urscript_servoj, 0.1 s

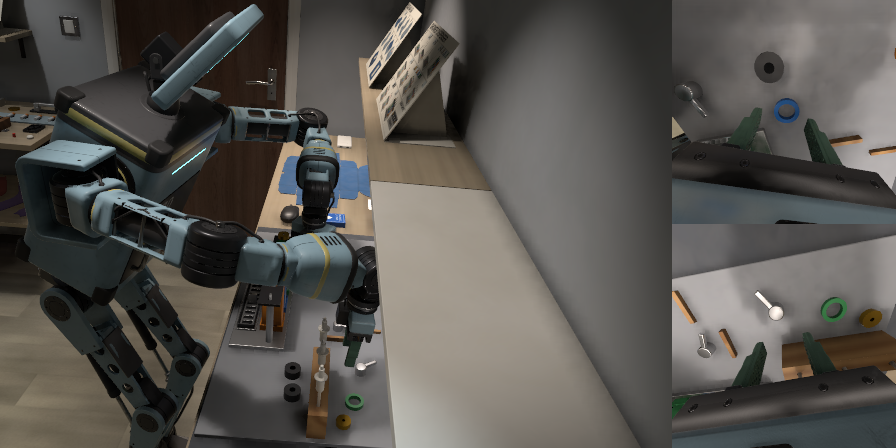R joints 116 23 -108 64 -78 80 24, 601 -200 74, -11 -3 -99, 25 -97 0, 52. L joints 110 39 -104 114 81 -76 -28, 428 153 47, -1 -1 -100, 97 -26 -1, 60. Torso joints 429. Base. Camera 692 -1065 831, -15 87 -47, 97 21 8
servoj([2.0190, 0.4090, -1.8936, 1.1132, -1.3573, 1.4037, 0.4102]) # right
rq_move(135) # right
servoj([1.9262, 0.6753, -1.8164, 1.9919, 1.4107, -1.3245, -0.4903]) # left
rq_move(116) # left
set_torso([0.429])
set_base([0.000, 0.000, 0.0000])

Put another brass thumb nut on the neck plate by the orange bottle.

servoj([1.9981, 0.4423, -1.8891, 0.9911, -1.3604, 1.4273, 0.2544]) # right
